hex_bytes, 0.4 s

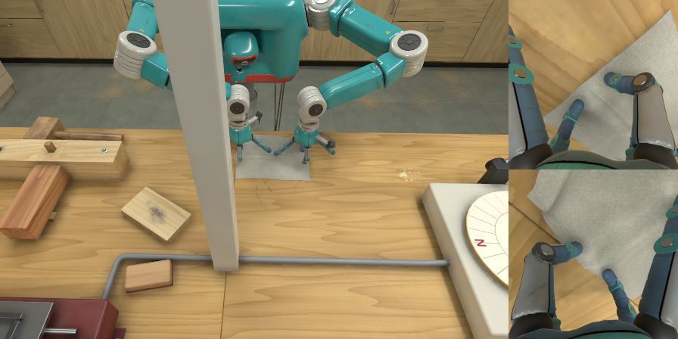R -50 779 746, 0 100 0, 0 0 -100, 37, tips 0 -25 123, 95 0 110, 0 25 123, -93 0 111. L 160 779 735, 1 100 0, 1 0 -100, 38, tips 0 26 123, 95 0 110, 0 -26 123, -92 0 112. Camera 1642, 0 76 65, 100 0 0

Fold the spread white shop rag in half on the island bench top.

8037FB82F800800800B1180080080080080080080080A80C8008008007FE7F8851800800800B29800800800800800800800800800800800800
